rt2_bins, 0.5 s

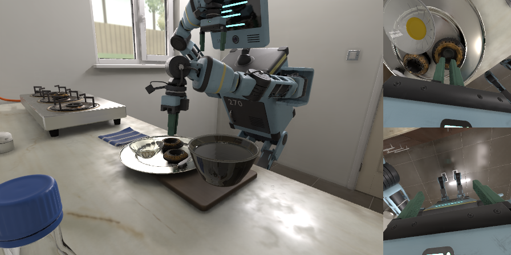R 364 -28 363, 0 0 -100, 0 -100 0, 110. L 714 120 77, 10 -1 -99, -87 -49 -8, 12. Camera 1132 652 299, -66 -69 -29, -73 69 2

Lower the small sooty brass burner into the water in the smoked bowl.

0 128 128 128 128 128 128 0 147 181 142 102 106 128 51
